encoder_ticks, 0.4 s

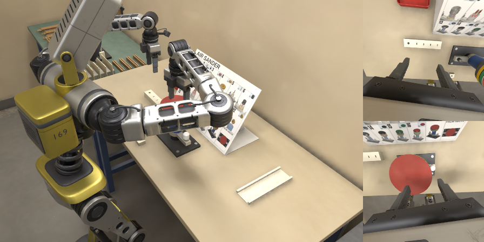R joints 96 41 -78 114 101 -102 75, 377 -137 230, 0 0 -100, -1 -100 0, 70. L joints 99 34 -86 87 97 -99 35, 485 151 221, 0 0 -100, -34 -94 0, 70. Torso joints 438. Base. Camera -330 -886 934, 55 57 -62, 72 -69 0
3144,2515,1160,3348,3198,882,2904,70,3174,2431,1065,3043,3155,923,2443,70,438,0,0,2048

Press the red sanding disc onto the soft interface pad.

3179,2727,1206,3457,3277,831,2821,70,3173,2431,1065,3043,3154,923,2443,70,438,0,0,2048
